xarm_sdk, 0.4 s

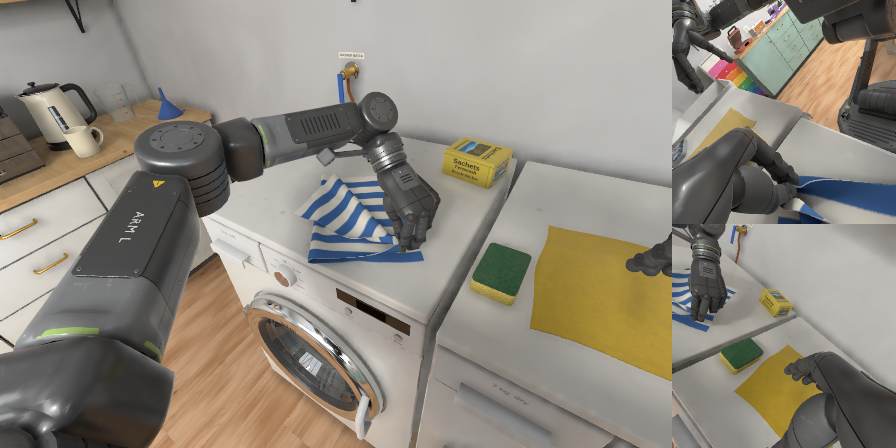R 459 -72 144, 2 20 -98, 94 34 9, 96, tips 15 -13 123, 21 106 124, 4 106 126, -13 107 121, -28 101 104. L 536 228 30, -4 -8 -100, 42 90 -9, 0, tips 14 -40 125, 24 -49 125, 8 -50 127, -10 -43 56, -22 -42 51. Head 36 32. Camera 149 54 425, 59 50 -63, 58 -81 -10
right.set_servo_cartesian([459.2, -71.8, 143.7, 174.8, -10.1, 111.1])
right.set_gripper_position(850)
right.move_thumb(15.1, -12.6, 122.9)
right.move_index(21.1, 105.6, 124.3)
right.move_middle(3.9, 106.3, 125.6)
right.move_ring(-12.5, 107.3, 121.3)
right.move_little(-27.6, 101.3, 103.9)
left.set_servo_cartesian([535.9, 228.0, 29.7, -174.7, 0.1, 155.2])
left.set_gripper_position(0)
left.move_thumb(14.3, -40.3, 125.2)
left.move_index(24.4, -48.9, 125.3)
left.move_middle(8.4, -49.6, 126.7)
left.move_ring(-10.0, -43.0, 55.8)
left.move_little(-21.9, -41.6, 50.8)
head.move(36.3, 31.7)

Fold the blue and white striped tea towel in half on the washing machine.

right.set_servo_cartesian([459.4, -72.0, 143.6, 174.8, -10.1, 111.0])
right.move_thumb(15.3, -12.5, 123.0)
right.move_index(21.0, 105.5, 124.6)
right.move_middle(4.0, 106.2, 125.4)
right.move_ring(-12.5, 107.4, 121.3)
right.move_little(-27.7, 103.8, 102.5)
left.set_servo_cartesian([536.0, 221.0, 25.9, -174.7, 0.0, 156.9])
left.set_gripper_position(183)
left.move_thumb(15.3, -24.9, 124.6)
left.move_index(25.4, -68.6, 126.4)
left.move_middle(8.2, -68.7, 126.1)
left.move_ring(-10.0, -40.9, 61.5)
left.move_little(-20.9, -39.6, 55.8)
head.move(36.2, 31.7)
